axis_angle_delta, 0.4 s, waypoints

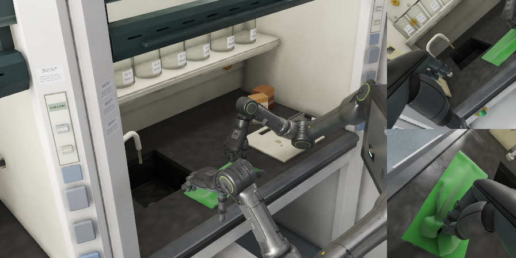R 574 -361 54, -15 -18 -97, 61 75 -24, 0, tips 18 45 150, 25 61 150, 4 59 149, -15 58 145, -33 60 130. L 686 203 279, 15 -20 -97, -55 80 -25, 114, tips 18 13 147, 25 -124 148, 5 -125 149, -15 -125 145, -33 -123 122. Camera 621 1296 1117, 8 -88 -47, -100 -7 -5

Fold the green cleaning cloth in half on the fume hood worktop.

right position: -0.1 -0.1 -0.2; rotation: -1.00 0.08 -0.04 0.4; thumb: 0.1 1.9 -0.6; index: 0.0 -0.6 -0.3; middle: 0.1 -0.3 -0.2; little: 0.0 0.1 -0.1
left position: 0.0 0.0 0.0; index: 0.0 0.0 0.0
